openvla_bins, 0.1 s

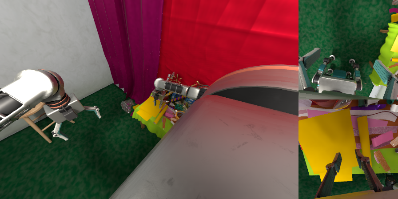R 80 55 951, 0 68 73, 83 41 -38, 42. L -317 132 486, 0 68 73, 69 -53 49, 144. Head -46 47. Camera 812, 0 -68 -73

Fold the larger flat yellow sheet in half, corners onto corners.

120 120 134 128 128 128 74 128 128 128 128 128 128 255 128 128
